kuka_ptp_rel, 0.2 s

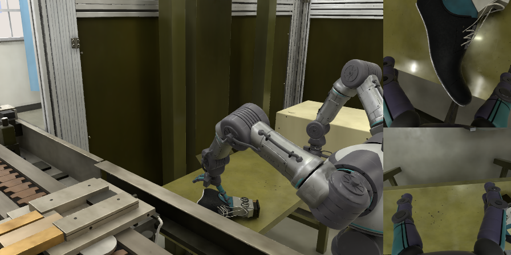R joints 145 25 -13 118 -31 -24 -87, 276 -301 134, 0 0 -100, 0 100 0, 83, tips 0 -50 96, 8 49 97, -8 49 97. L joints 119 1 24 81 -17 -17 25, 451 40 140, 35 -32 -88, -94 -12 -33, 83, tips 0 67 84, 8 -62 89, -8 -62 89. Torso joints 27. Camera -187 807 676, 65 -69 -31, -73 -68 0

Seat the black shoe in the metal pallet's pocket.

L: PTP_REL {A1 -4.44, A2 -0.35, A3 -0.28, A4 -2.46, A5 0.19, A6 2.39, A7 -0.23}
L: SET_thumb({thumb_x 0.0, thumb_y -1.1, thumb_z 1.1})
